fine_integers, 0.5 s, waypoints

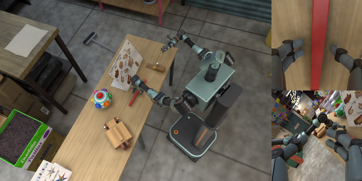R 590 -174 305, 1 100 0, 67 -1 -74, 35, tips 0 -27 145, 12 26 147, -12 25 147. L 599 206 22, 0 1 -100, 96 27 0, 51, tips 0 34 145, 12 -33 146, -12 -33 146. Base. Camera -180 741 1845, 39 -26 -88, -71 -70 -11
58973,-17391,30494,-14977,-5621,-5819,3494,0,-2652,14543,1151,2582,14669,-1151,2520,14651,59894,20554,2169,-18927,-24990,-47,5081,0,3449,14519,1151,-3342,14627,-1151,-3342,14624,0,0,0

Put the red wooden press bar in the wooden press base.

58943,-17372,30513,-14978,-5625,-5819,3492,0,-2625,14536,1151,2528,14693,-1151,2569,14632,59844,20569,2162,-18932,-24991,-44,1475,0,1365,14529,1151,-1442,14636,-1151,-1458,14633,2,-1,0
